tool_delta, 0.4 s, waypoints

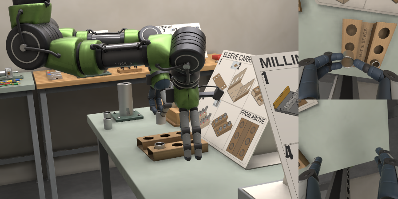R 71 322 994, 0 100 -1, 5 -1 -100, 126, tips 0 -75 145, 12 74 147, -12 74 147. L 15 338 1339, -2 100 4, 32 4 -95, 21, tips 0 19 128, 12 -19 131, -12 -20 131. Base. Camera 1284, -1 21 98, 100 6 0

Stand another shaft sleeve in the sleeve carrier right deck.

R500500500500500500499t500499500i500500501m500500500 L509598513500501499485t500494497i500504498m500504498 B500500500
